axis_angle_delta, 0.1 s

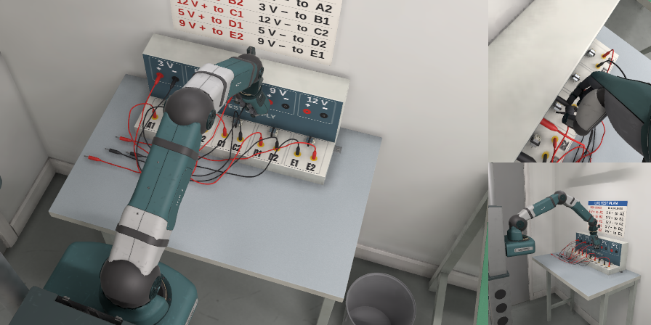R 714 17 144, 17 60 -78, 4 -80 -60, 0, tips 15 37 106, 19 53 108, 6 44 67. Base. Camera -315 -374 1517, 52 20 -83, 36 -93 0

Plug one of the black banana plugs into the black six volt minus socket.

position: 0.6 0.0 0.1; rotation: -0.17 -0.90 0.40 0.4; gripper: 0.4; thumb: 0.3 -0.7 0.0; index: -0.1 1.2 -0.1; middle: 0.0 0.0 0.5
base: 0.0 0.0 0.0
